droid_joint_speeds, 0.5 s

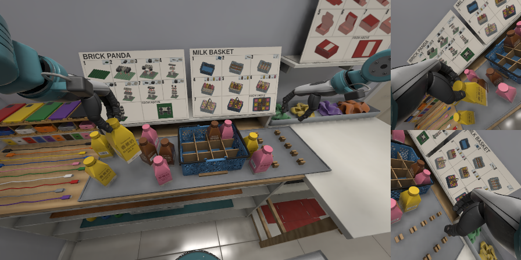R joints 88 86 -65 103 94 -66 -3, 491 -440 223, 0 0 -100, 94 34 0, 43, tips 15 18 125, 21 76 125, 4 76 125. L joints 108 46 -68 127 75 -98 71, 455 152 296, 0 0 -100, -99 11 0, 22, tips 16 -28 124, 23 -66 125, 4 -64 125. Torso joints 254. Camera 171 -14 512, 71 -13 -69, -18 -98 0

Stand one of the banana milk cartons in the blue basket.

[0.00, 0.00, 0.00, 0.00, 0.00, 0.00, 0.00, 0.55, 0.000, 0.000, 0.000, 0.000, 0.000, 0.000, 0.000, 0.000, 0.000, -0.04, -0.27, -0.03, -0.24, -0.09, 0.17, -0.27, 0.93, 0.000, 0.000, 0.000, 0.000, 0.000, 0.000, 0.000, 0.000, 0.000, 0.000]
